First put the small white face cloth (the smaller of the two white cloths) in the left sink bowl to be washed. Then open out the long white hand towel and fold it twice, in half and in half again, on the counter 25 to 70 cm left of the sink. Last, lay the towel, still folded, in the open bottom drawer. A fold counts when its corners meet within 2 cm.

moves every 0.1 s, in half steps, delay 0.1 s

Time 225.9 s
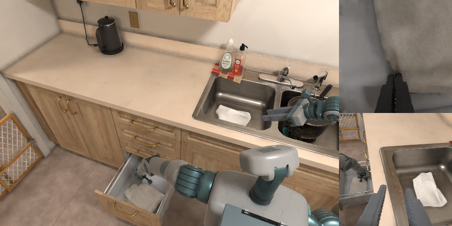C546 R603688427444564552568500573036e712652346 L437920476484596522447511416003e475782426

L497480498
L495464496
L492448497
L490446493
L480454493
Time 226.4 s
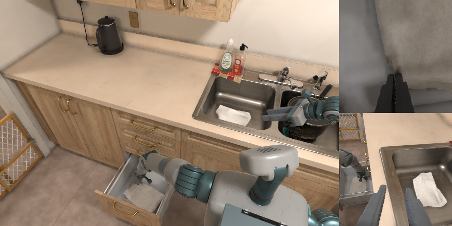C546 R603688427444564552568500573036e713652346 L436915476483596523447511416003e468772432

L472468491
L466490492
L468508493
L474526495
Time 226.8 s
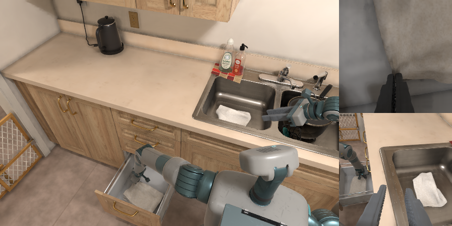C546 R603688427444564552568500573036e713652346 L432911475484596522447511416003e464769432

L481536495
L490530497
hold
hold
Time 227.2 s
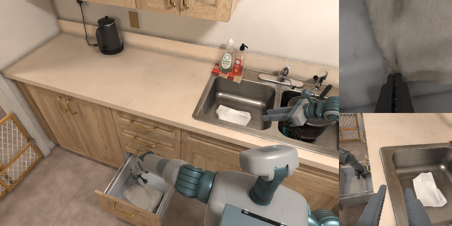C546 R603688427444564552568500573036e713652346 L429916474484596522447511416003e468778425

hold
hold
hold
L497482498
L497466498
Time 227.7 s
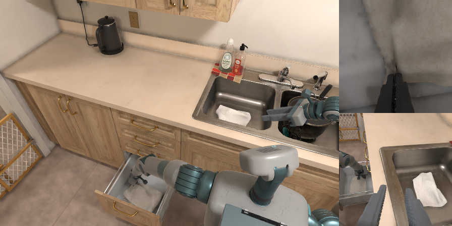C546 R603688427444564552568500573036e713652346 L429916474484596522447511416003e468779425

L495450496
L495448496
L494458495
L492476497
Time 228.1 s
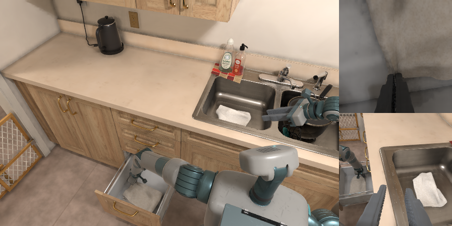C546 R603688427444564552568500573036e713652346 L428910474483596523447511416003e461767431

L488500499
L488524503
L490540503
L493544502
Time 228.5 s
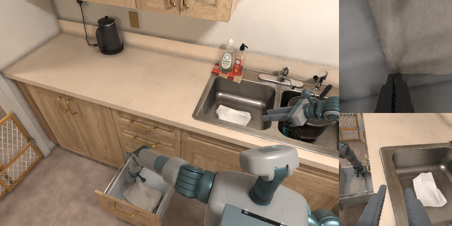C546 R603688427444564552568500573036e713652346 L427911474484596522447511416003e463772428

L497532500
hold
hold
hold
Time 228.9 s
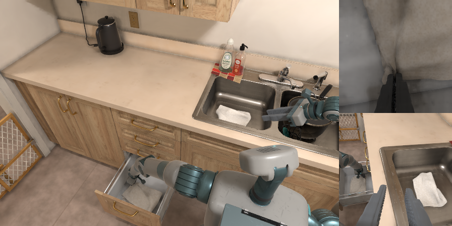C546 R603688427444564552568500573036e713652346 L426916474484596522447511416003e468781423

L501498498
hold
L501496498500500500527
L498492499
L500488500
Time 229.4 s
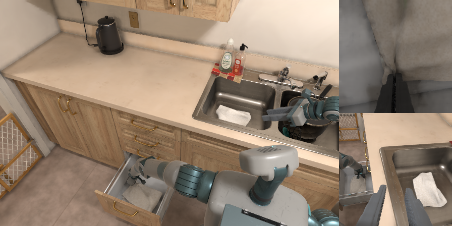C546 R603688427444564552568500573036e713652346 L426916474484596522447511416028e468781423

L498482499
L502476497
L499466494
L500456490
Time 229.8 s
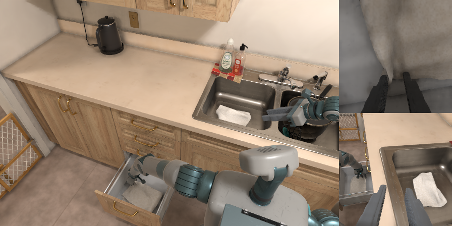C546 R603688427444564552568500573036e713652346 L426914474483596522447511416030e464775427

L495444476500500503500
L490438460498498506500
L482442438497496510500
L474452422497494513500
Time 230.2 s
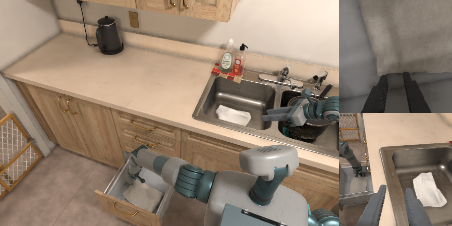C546 R603688427444564552568500573036e713652346 L425906471481596522448509415030e456760432

L467462412496494515500
L468468413496494515500
L477476435496494512500
hold
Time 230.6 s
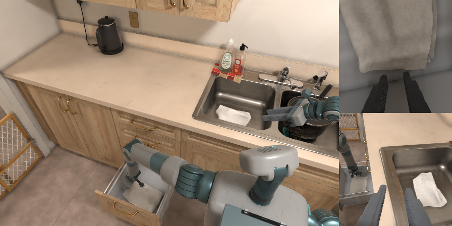C546 R603688427444564552568500573036e713652346 L420900458473594520450504414030e449753431

hold
hold
L500498497
hold
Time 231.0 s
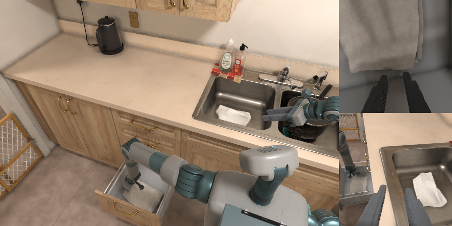C546 R603688427444564552568500573036e713652346 L419899455471594519451502413030e449752432

L494502498499502502503
L470528490498504509500e509542479
L443558482496508515495e522582461
L430578477497508518500e536612447
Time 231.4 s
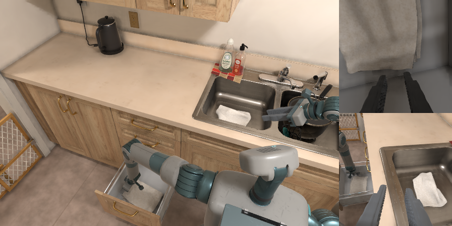C546 R603688427444564552568500573036e713652346 L416903454468593518449500414028e450757429

L433580479497508518500e548620444
L451568485e553610447
L472556491e557596455
L485542496e555580464
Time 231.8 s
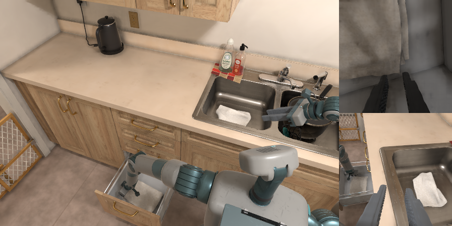C546 R603688427444564552568500573036e713652346 L407915451462591517447494415028e458774421

L496532502e552564472
L501518506
hold
hold
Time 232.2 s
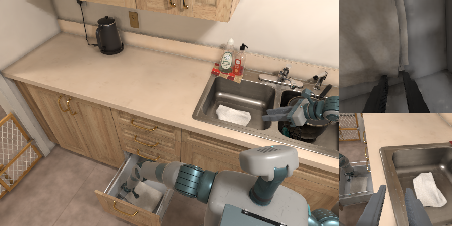C546 R603688427444564552568500573036e713652346 L406919451462591518447494416028e464782418

hold
hold
hold
L500500500500500500472
L502502501
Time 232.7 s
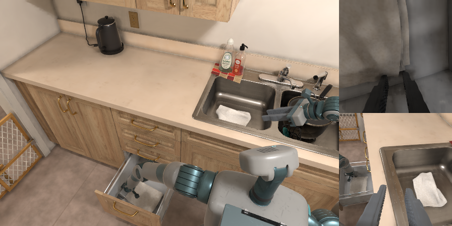C546 R603688427444564552568500573036e713652346 L406919451462591518447494416028e465783418

hold
L503502500
hold
hold
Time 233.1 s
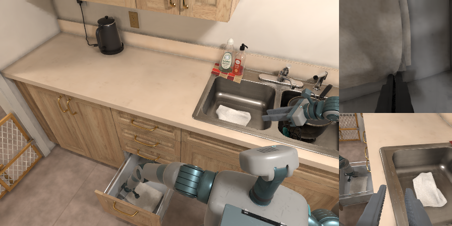C546 R603688427444564552568500573036e713652346 L406920452462591518447495416002e466784417

hold
hold
L499484494498500503500e479472517
L502470491495498504500e463448529
L506458489492498504500e449430537
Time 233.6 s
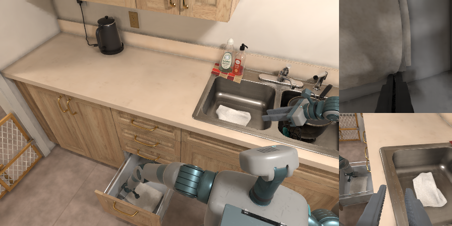C546 R603688427444564552568500573036e713652346 L406919451461590518447494416002e463781418

L513456487490498503500e450428535
L512458484490498503500
L511466479490498503500
L509480472490498503500
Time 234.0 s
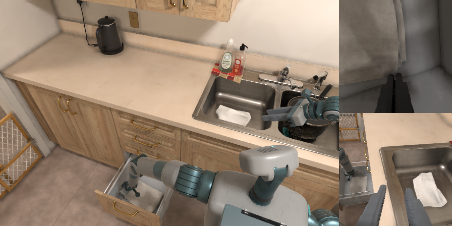C546 R603688427444564552568500573036e713652346 L407913449459590513448489415002e456771423

L509496469490498503500e499494504
L505514474e510518490
L503526482e516536479
L501524488e517534481
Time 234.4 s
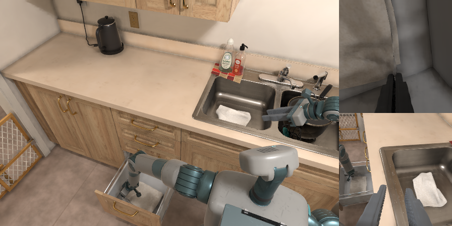C546 R603688427444564552568500573036e713652346 L408913445458590509449484416002e457772423

Le510522487
L500504497500500500500
hold
hold
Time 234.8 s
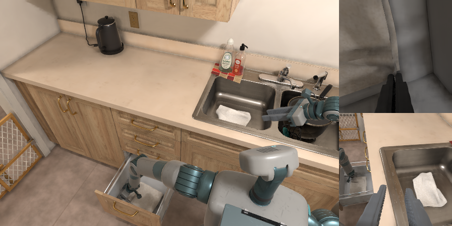C546 R603688427444564552568500573036e713652346 L408916444458590508449484416002e458775421

hold
hold
L501492498500500500524
L501488498e486488499
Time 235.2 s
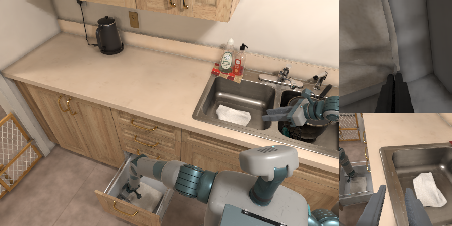C546 R603688427444564552568500573036e713652346 L408916444458590508449484416003e458775421

L501482498e477480500
L503476500e472472501
L504466501
L505454506
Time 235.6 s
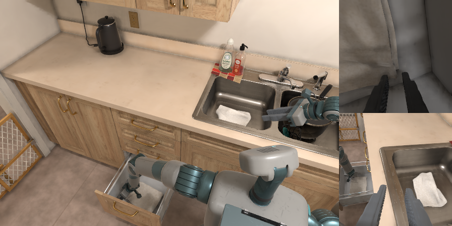C546 R603688427444564552568500573036e713652346 L408914444458590508449484416026e454771421

L513436510
L520420513501498498500
L531402519502498494500
L543392523504496491500
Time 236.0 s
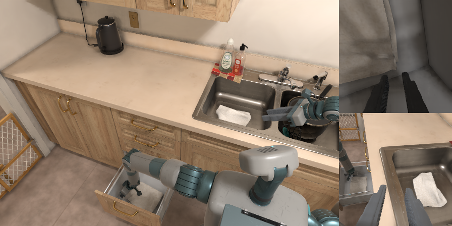C546 R603688427444564552568500573036e713652346 L410904446458590508449484415026e446758424

L552386524505496486500
L558384527507496485500
L558382527507496485500
L558382527507496485500
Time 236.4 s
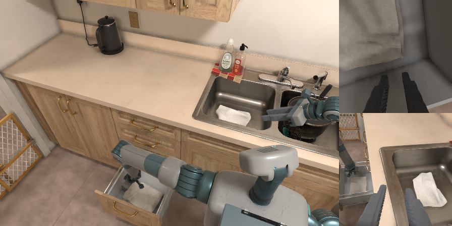C546 R603688427444564552568500573036e713652346 L418887450464593510450490414026e435740423

L559382528505496486500
L556390525505496486500
L542418517
L524452508502498494500
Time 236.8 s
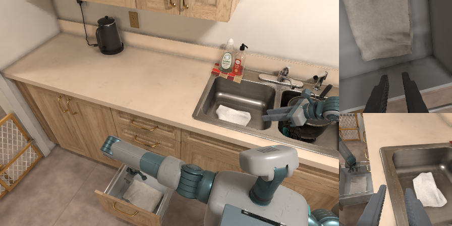C546 R603688427444564552568500573036e713652346 L427869455470595513451496413026e427726417

hold
hold
hold
hold
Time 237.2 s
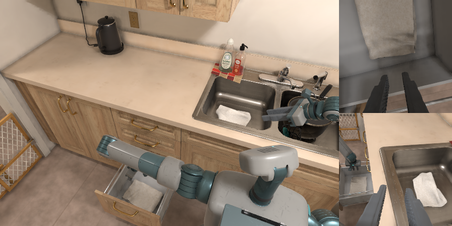C546 R603688427444564552568500573036e713652346 L429865455472595513452497413026e426725416

hold
hold
hold
hold
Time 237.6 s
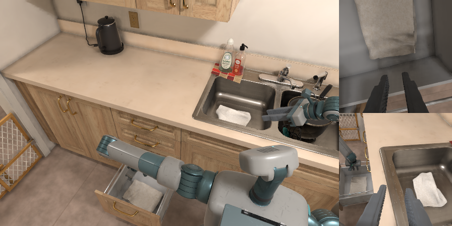C546 R603688427444564552568500573036e713652346 L429865455472595513452497412026e426725416

hold
hold
hold
hold
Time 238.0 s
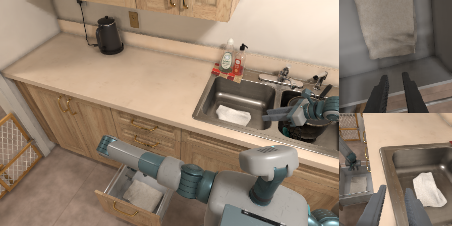C546 R603688427444564552568500573036e713652346 L429865455472595513452497412026e426725416

done
